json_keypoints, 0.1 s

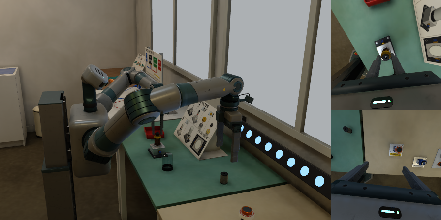R 540 -480 338, 0 0 -100, 0 -100 0, 128. L 430 254 134, 0 0 -100, 99 -14 0, 37. Base. Camera 38 -1575 890, 22 92 -31, 97 -23 0
{"right": {"points": [539.7, -480.3, 458.3, 539.5, -406.2, 338.4, 539.6, -554.2, 338.3]}, "left": {"points": [430.0, 253.7, 254.3, 458.0, 249.9, 134.2, 401.8, 258.1, 134.3]}, "base": [0.0, 0.0, 0.000]}

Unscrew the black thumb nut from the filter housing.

{"right": {"points": [540.4, -480.3, 458.1, 540.2, -406.2, 338.2, 540.2, -554.2, 338.0]}, "left": {"points": [430.0, 253.6, 252.4, 450.8, 234.8, 132.3, 409.0, 273.1, 132.5]}, "base": [0.0, -0.1, 0.000]}
